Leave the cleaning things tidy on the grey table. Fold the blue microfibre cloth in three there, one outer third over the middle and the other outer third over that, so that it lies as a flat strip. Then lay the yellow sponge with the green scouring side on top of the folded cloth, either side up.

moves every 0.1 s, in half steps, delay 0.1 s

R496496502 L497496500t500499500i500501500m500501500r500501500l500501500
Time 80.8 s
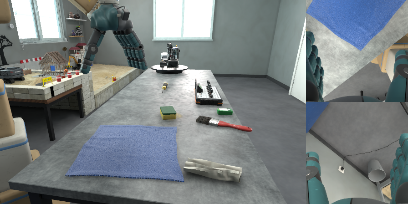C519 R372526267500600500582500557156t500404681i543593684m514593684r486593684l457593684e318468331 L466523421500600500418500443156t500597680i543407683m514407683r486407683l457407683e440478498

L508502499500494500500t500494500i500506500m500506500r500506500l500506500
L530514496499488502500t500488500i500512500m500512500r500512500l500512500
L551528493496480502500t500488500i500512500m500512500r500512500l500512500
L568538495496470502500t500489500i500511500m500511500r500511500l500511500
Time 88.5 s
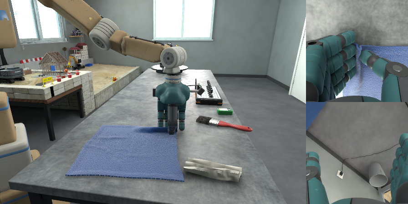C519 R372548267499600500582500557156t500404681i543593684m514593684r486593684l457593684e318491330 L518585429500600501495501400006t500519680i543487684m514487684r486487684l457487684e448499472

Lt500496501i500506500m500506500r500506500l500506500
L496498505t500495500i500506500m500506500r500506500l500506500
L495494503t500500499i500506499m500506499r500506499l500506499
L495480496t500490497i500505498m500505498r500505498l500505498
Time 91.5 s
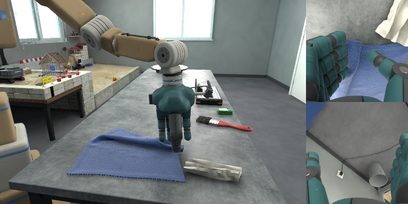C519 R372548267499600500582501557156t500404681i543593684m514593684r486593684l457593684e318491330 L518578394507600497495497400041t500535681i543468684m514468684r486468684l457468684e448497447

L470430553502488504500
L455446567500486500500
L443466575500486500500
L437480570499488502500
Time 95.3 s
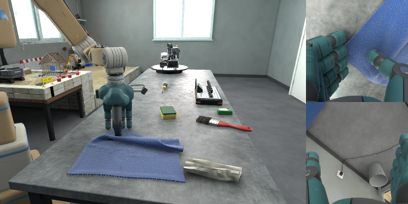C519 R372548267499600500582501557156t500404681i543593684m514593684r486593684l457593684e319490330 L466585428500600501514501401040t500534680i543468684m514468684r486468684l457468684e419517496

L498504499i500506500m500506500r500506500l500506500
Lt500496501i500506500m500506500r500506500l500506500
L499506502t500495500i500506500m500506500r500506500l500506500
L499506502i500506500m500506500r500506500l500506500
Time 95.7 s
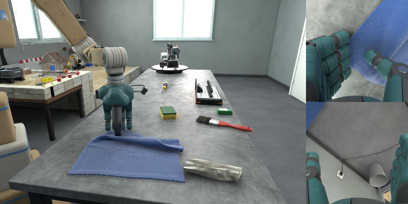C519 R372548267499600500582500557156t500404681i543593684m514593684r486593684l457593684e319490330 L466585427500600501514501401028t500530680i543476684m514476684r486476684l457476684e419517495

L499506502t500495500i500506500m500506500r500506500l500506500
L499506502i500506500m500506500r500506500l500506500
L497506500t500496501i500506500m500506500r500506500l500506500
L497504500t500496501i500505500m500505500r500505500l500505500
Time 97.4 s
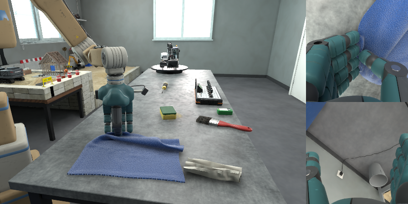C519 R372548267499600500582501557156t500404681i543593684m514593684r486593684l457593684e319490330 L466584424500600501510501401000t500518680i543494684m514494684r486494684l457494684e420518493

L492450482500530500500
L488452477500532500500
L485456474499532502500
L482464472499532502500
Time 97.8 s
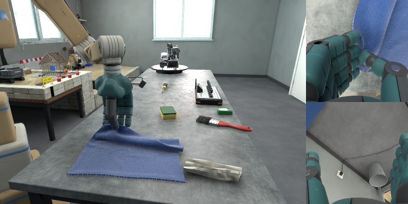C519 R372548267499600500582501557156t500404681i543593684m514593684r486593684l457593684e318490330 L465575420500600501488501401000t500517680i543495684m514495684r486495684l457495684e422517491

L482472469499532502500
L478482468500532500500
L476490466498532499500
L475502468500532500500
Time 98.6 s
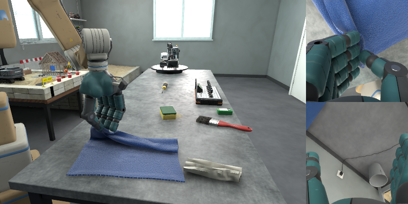C519 R372548267499600500582501557156t500404681i543593684m514593684r486593684l457593684e318491330 L456572407499600500442500419000t500517680i543495684m514495684r486495684l457495684e416523477

L482536484498532499500
L485532493500526500500
L488524495500518500500
L494512498
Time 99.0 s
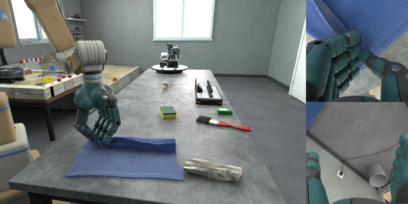C519 R372548267500600500582501557156t500404681i543593684m514593684r486593684l457593684e318491330 L453580403499600500425500434000t500517680i543495684m514495684r486495684l457495684e409526473

L497500500498502499500
hold
hold
hold
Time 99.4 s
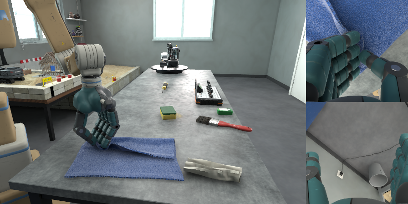C519 R372548267499600500582500557156t500404681i543593684m514593684r486593684l457593684e318491330 L452582403500600500422500437000t500517680i543495684m514495684r486495684l457495684e408527472

hold
L496496499t500484492i500505497m500505497r500505497l500505497
L494496498t500498497i500491499m500491499r500491499l500491499
L493496496t500513500i500477500m500477500r500477500l500477500
L493494496t500519501i500481500m500481500r500481500l500481500
L493494496t500520502i500486500m500485500r500485500l500486500
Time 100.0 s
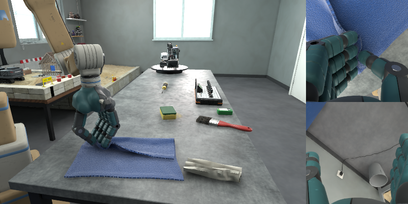C519 R372548267499600500582500557156t500404681i543593684m514593684r486593684l457593684e318491330 L452582402500600500422500437005t500518679i543487683m514487683r486487683l457487683e407527472

L491492495t500512501i500490500m500489500r500489500l500490500
L484480488495500496500
L474464481492502491500i500495500m500495500r500495500l500495500
L474448478491512489500
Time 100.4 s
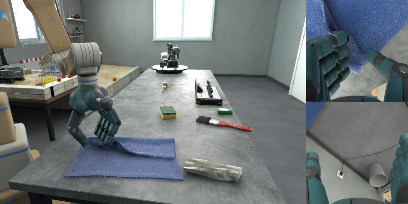C519 R372548267499600500582501557156t500404681i543593684m514593684r486593684l457593684e318491330 L450580400501600499422500437039t500534680i543470683m514470683r486470683l457470683e405528471

L481440476492522491500
L490456478495530493500
L499478480501534496500
L503492481504534498500
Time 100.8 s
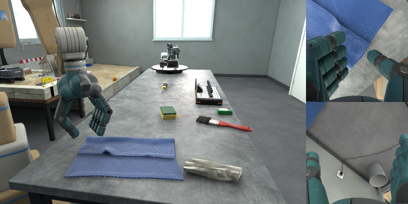C519 R372548267500600500582500557156t500404681i543593684m514593684r486593684l457593684e318490330 L446569395508599492414502449042t500535681i543468683m514468683r486468683l457468683e400529468

L503494481503534500500
L502494486503534500500
L502494486503534500500
L500494484503534500500
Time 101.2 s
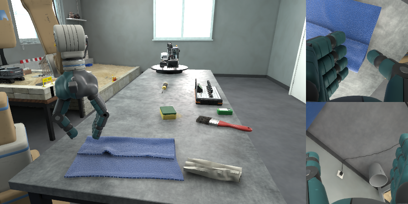C519 R372548267500600500582500557156t500404681i543593684m514593684r486593684l457593684e318491330 L447568391506600493404504474042t500535681i543468683m514468683r486468683l457468683e402529464

L500494482503534500500
L500494482501532498500
L500496484501532498500
L500496484501534498500
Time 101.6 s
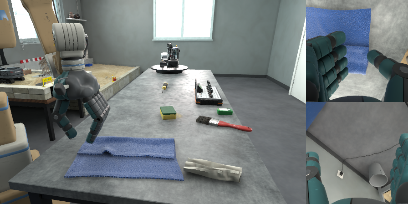C519 R372548267500600500582500557156t500404681i543593684m514593684r486593684l457593684e318491330 L447568387505600494400505500042t500535681i543468683m514468683r486468683l457468683e403528459

L502494483501534498500
L500496484503534500500
L499496483503534500500
L499498483501534498500
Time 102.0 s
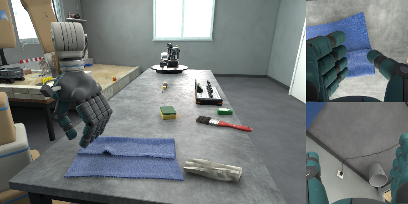C519 R372548267500600500582500557156t500404681i543593684m514593684r486593684l457593684e318491330 L447568383504600494404505527042t500535681i543468683m514468683r486468683l457468683e405527455

L499498483501534498500
L499498483501532498500
L497500485503532500500
L497500485503534500500
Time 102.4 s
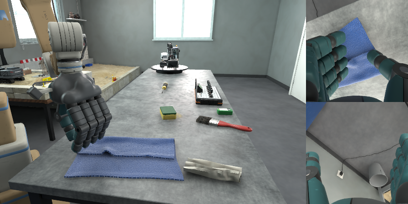C519 R372548267500600500582500557156t500404681i543593684m514593684r486593684l457593684e318491330 L447568379503600495414505551042t500535681i543468683m514468683r486468683l457468683e405526451

L499498483501534498500
L499500483501534498500
L497502485502534501500
L497500485500534500500
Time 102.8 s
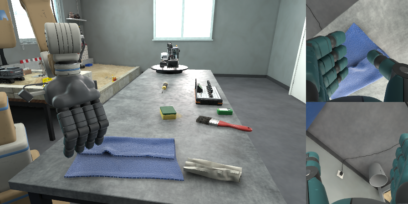C519 R372548267500600500582500557156t500404681i543593684m514593684r486593684l457593684e318491330 L447569375502600497431504572042t500535681i543468683m514468683r486468683l457468683e405525447

L499502486501534498500
L497502485501534498500
L496502483502532501500
L496502483502532501500
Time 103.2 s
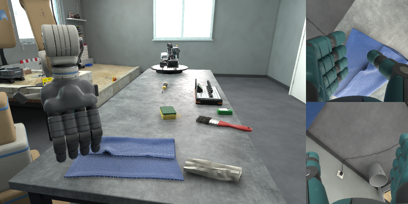C519 R372548267500600500582500557156t500404681i543593684m514593684r486593684l457593684e318491330 L447570371502600498452503588042t500535681i543468683m514468683r486468683l457468683e406524443

L497502485500534500500
L497502485500534500500
L496504486500534500500
L496504486500534500500
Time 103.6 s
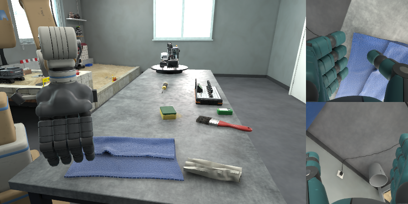C519 R372548267500600500582500557156t500404681i543593684m514593684r486593684l457593684e318491330 L447571367500600499477501597042t500535681i543468683m514468683r486468683l457468683e406523439

L496502486503532500500
L496500489503526500500
L497500492500518500500
hold
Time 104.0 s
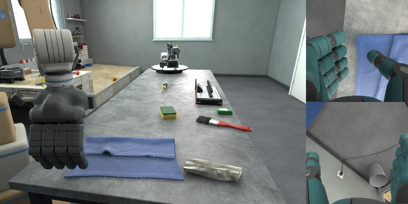C519 R372548267500600500582500557156t500404681i543593684m514593684r486593684l457593684e318491330 L446572364500600500501500600042t500535681i543468683m514468683r486468683l457468683e406522436

L499496502500502500500
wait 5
L500498503
hold
hold
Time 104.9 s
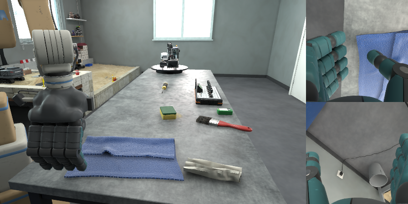C519 R372548267500600500582500557156t500404681i543593684m514593684r486593684l457593684e318491330 L446573363500600500505500600042t500535681i543468683m514468683r486468683l457468683e406521435

hold
L498510511497500500500
L499524520
L499534526498502499500
L499538526497502497500
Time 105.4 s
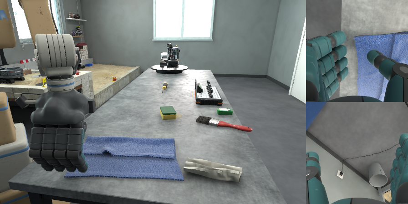C519 R372548267500600500582500557156t500404681i543593684m514593684r486593684l457593684e318491330 L446576365499600499505501600042t500535681i543468683m514468683r486468683l457468683e405523438

L499538523
L500532516
L499522507
L499512504
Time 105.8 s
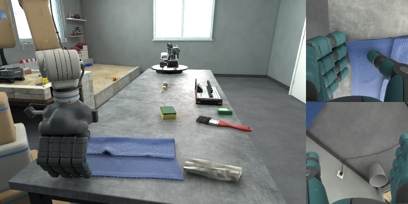C519 R372548267500600500582500557156t500404681i543593684m514593684r486593684l457593684e318491330 L446584370500600498505502600042t500535681i543468683m514468683r486468683l457468683e403525442

L497506503
L499506502499500502500
L499506502
hold
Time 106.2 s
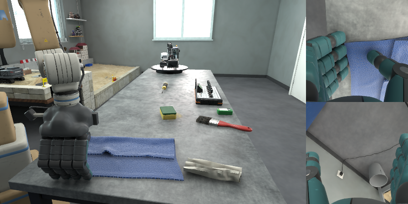C519 R371548267500600500582500557156t500404681i543593684m514593684r486593684l457593684e318491330 L446585370500600499505501600041t500535680i543468683m514468683r486468683l457468683e403525442

Lt500498500i500502500m500502500r500502500l500502500
L499506504t500496500i500505500m500505500r500505500l500505500
L498506506
L499506507t500496500i500505500m500505500r500505500l500505500
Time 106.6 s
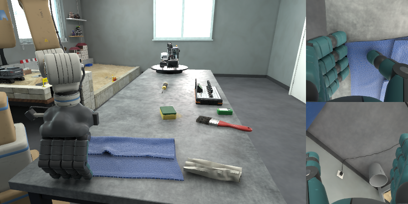C519 R372548267500600500582500557156t500404681i543593684m514593684r486593684l457593684e318491330 L446585370500600499505501600038t500534680i543470683m514470683r486470683l457470683e404525442

L499506507t500496500i500505500m500505500r500505500l500505500
L499506507i500505500m500505500r500505500l500505500
L498506506t500497501i500505500m500505500r500505500l500505500
L498506506t500497501i500505500m500505500r500505500l500505500
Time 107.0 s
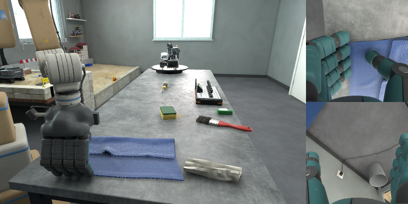C519 R372548267500600500582500557156t500404681i543593684m514593684r486593684l457593684e318491330 L446585371500600499505501600029t500531680i543476683m514476683r486476683l457476683e404525443

L499506507t500497501i500505500m500505500r500505500l500505500
L498506509t500496500i500505500m500505500r500505500l500505500
Li500505500m500505500r500505500l500505500
L499506507t500496500i500505500m500505500r500505500l500505500
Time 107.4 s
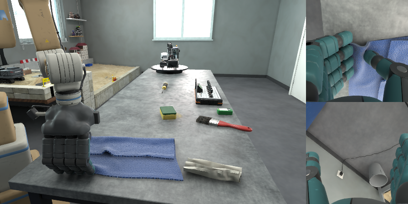C519 R372548267500600500582500557156t500404681i543593684m514593684r486593684l457593684e318490330 L446585372500600499505501600020t500527680i543482683m514482683r486482683l457482683e403525444

L499506507t500497501i500505500m500505500r500505500l500505500
L498506509t500497501i500505500m500505500r500505500l500505500
Lt500497501i500505500m500505500r500505500l500505500
L499504507t500497501i500505500m500505500r500505500l500505500
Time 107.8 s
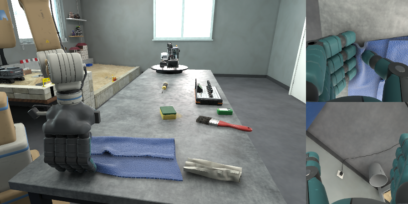C519 R372548267500600500582500557156t500404681i543593684m514593684r486593684l457593684e318490330 L447585373500600499505501600010t500524679i543488683m514488683r486488683l457488683e403525445

L499504507t500497501i500505500m500505500r500505500l500505500
L498502506t500497501i500505500m500505500r500505500l500505500
Lt500502501i500505500m500505500r500505500l500505500
L497500503t500498499i500502499m500502499r500502499l500502499
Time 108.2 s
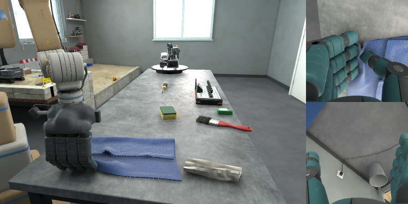C519 R372548267500600500582500557156t500404681i543593684m514593684r486593684l457593684e318491330 L447585373500600499505501600004t500521680i543492684m514492684r486492684l457492684e403526446

L498496506t500489496i500506497m500506497r500506497l500506497
L497480513497500497500t500481493i500508496m500508496r500508496l500508496
L497460521494500495500t500480492i500509496m500509496r500509496l500509496
L497444537492500493500
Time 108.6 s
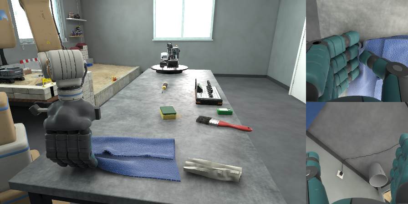C519 R372548267500600500582500557156t500404681i543593684m514593684r486593684l457593684e318491330 L447582375501600497505503600000t500519679i543494683m514494683r486494683l457494683e403526447

L498442551495500493500
L499450562495500493500
L498464570495500493500
L498484575500500500500
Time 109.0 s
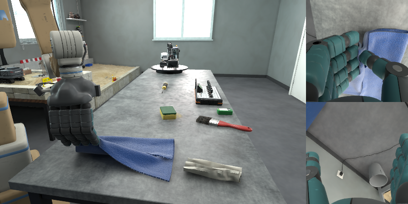C519 R372548267500600500582500557156t500404681i543593684m514593684r486593684l457593684e318491330 L446571386507599492506508600000t500518679i543494683m514494683r486494683l457494683e400529458

L500502577506500505500
L501524569509500508500
L500542561511500509500
L499544541509500508500
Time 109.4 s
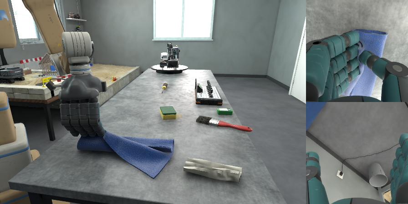C519 R372548267500600500582500557156t500404681i543593684m514593684r486593684l457593684e318490330 L447574402503600495506505600000t500518679i543494683m514494683r486494683l457494683e402528473

L499534523506500505500
L498516509
hold
hold
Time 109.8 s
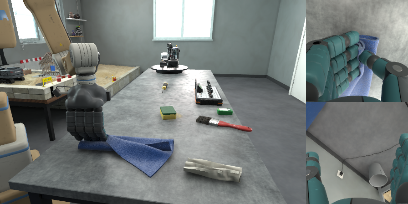C519 R372548267499600500582500557156t500404681i543593684m514593684r486593684l457593684e319490330 L447581406500600499506501600000t500518679i543494683m514494683r486494683l457494683e403528477

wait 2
L499496504t500483493
L499496507t500491495i500500498m500500498r500500498l500500498
L499496507t500505500i500488500m500488500r500488500l500488500
L499496507t500516501i500481500m500481500r500481500l500481500
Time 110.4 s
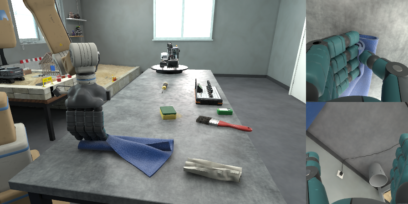C519 R372548267500600500582500557156t500404681i543593684m514593684r486593684l457593684e318491330 L447581407500600499506501600000t500518679i543493683m514493683r486493683l457493683e403528477

L498496509t500519502m500483500r500483500
L498492509i500485500m500484500r500484500l500485500
L500474513497500495500t500508501i500490500m500489500r500489500l500490500
L504456514492498488500
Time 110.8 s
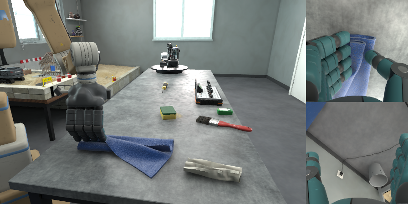C519 R372548267499600500582500557156t500404681i543593684m514593684r486593684l457593684e318491330 L447580409500600499506501600031t500532680i543475683m514475683r486475683l457475683e403528479

L525442495492498488500
L549438468497498492500m500499500r500499500
L568450445
L573466436502498501500
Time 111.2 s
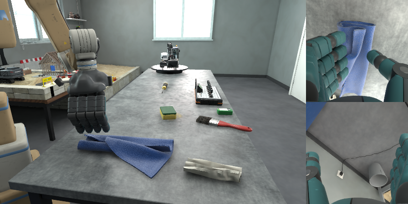C519 R371548267500600500582500557156t500404681i543593684m514593684r486593684l457593684e319490330 L453569407508599494505506600041t500535680i543468683m514468683r486468683l457468683e409525481

L574472432503496503500
L573476434503496503500
L572484435502496501500
L573492434502494501500
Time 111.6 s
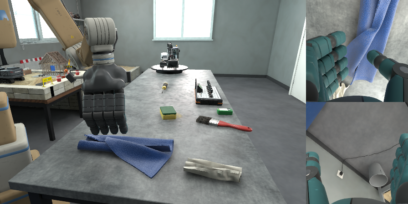C519 R372548267499600500582501557156t500404681i543593684m514593684r486593684l457593684e318491330 L470564392506600497502503600041t500535680i543468683m514468683r486468683l457468683e425519464

L573502431502494501500
L572512432500494503500
L564520439499492502500
L557526446500492500500
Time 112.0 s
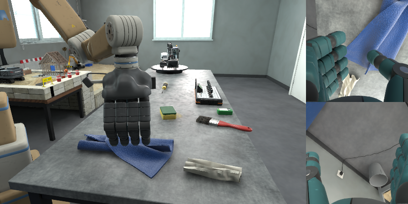C519 R372548267500600500582501557156t500404681i543593684m514593684r486593684l457593684e318491331 L486565377502600499497501600041t500535680i543468683m514468683r486468683l457468683e436508445

L545526454500494500500
L534524463498494499500
L518518479497496497500
L505506494497498497500
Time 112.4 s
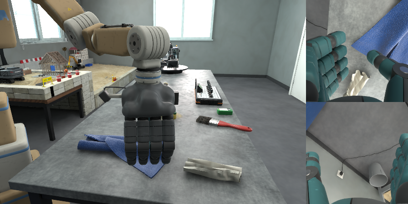C519 R372548267499600500582501557156t500404681i543593684m514593684r486593684l457593684e318491331 L498571366499600500491499600041t500535680i543468683m514468683r486468683l457468683e441495427

hold
hold
hold
L493510515
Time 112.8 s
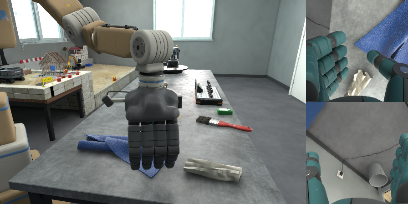C519 R372548267499600500582501557156t500404681i543593684m514593684r486593684l457593684e318491331 L499573365500600499490501600041t500535680i543468683m514468683r486468683l457468683e442494426

L491524529
L493532539498502499500
L494532537
L493536533
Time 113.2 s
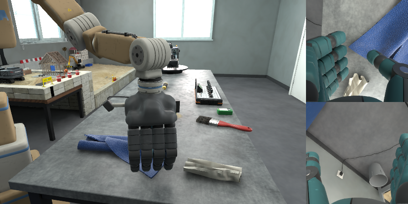C519 R372548267499600500582500557156t500404681i543593684m514593684r486593684l457593684e318491331 L498578369500600499491501600041t500535680i543468683m514468683r486468683l457468683e440498430

L493532523
L492522512
L495512503
L495508503
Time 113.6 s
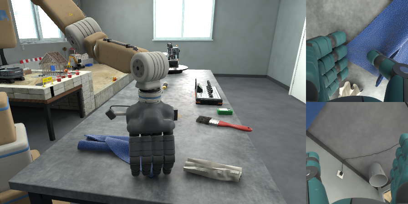C519 R372548267500600500582500557156t500404681i543593684m514593684r486593684l457593684e318491331 L498585374501600499491501600041t500535680i543468683m514468683r486468683l457468683e440500433

hold
hold
Lt500501500
Lt500499500i500502500m500502500r500502500l500502500
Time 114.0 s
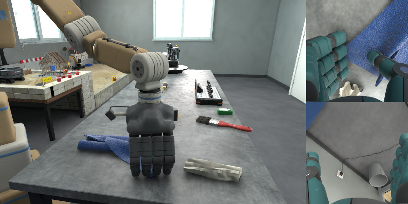C519 R372548267500600500582500557156t500404681i543593684m514593684r486593684l457593684e318491330 L498585374501600500491500600041t500535680i543468683m514468683r486468683l457468683e440499432

L495506506t500496500i500504500m500504500r500504500l500504500
L493506508
L493504508i500504500m500504500r500504500l500504500
L493504508i500504500m500504500r500504500l500504500
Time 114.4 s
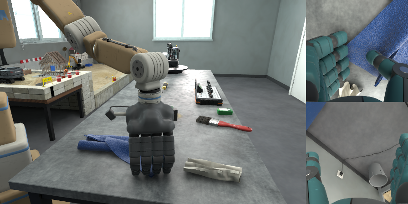C519 R372548267500600500582500557156t500404681i543593684m514593684r486593684l457593684e318491330 L498585374501600500491500600035t500533680i543471683m514471683r486471683l457471683e440500432

L495506509t500497501i500504501m500504501r500504501l500504501
L495506509t500497501i500504501m500504501r500504501l500504501
L494506510t500497501i500504500m500504500r500504500l500504500
L494506510t500497501i500506500m500506500r500506500l500506500
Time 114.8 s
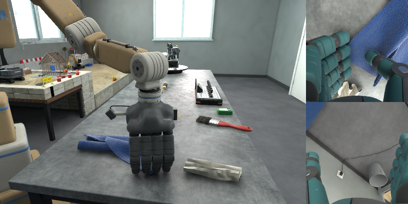C519 R372548267500600500582500557156t500404681i543593684m514593684r486593684l457593684e318491330 L498585375501600499491501600028t500530680i543476684m514476684r486476684l457476684e440501433

Lt500496501i500506500m500506500r500506500l500506500
L493506508i500505500m500505500r500505500l500505500
L495506509t500496501i500505500m500505500r500505500l500505500
L495506509t500496500i500505500m500505500r500505500l500505500
